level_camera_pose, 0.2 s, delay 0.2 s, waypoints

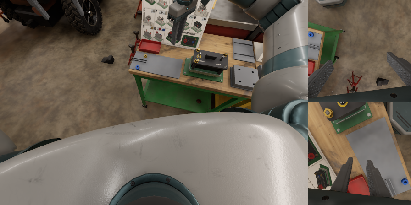R 120 402 521, 0 100 0, -74 0 -68, 32. L -369 260 489, 0 100 0, -98 0 -18, 128. Head -10 69. Camera 554, 0 93 36, 100 0 0
R530601380500600500426500432032 L408565372500600500402500482128 E500500

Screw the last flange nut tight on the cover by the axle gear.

R523601381500600500454500411032 E497497
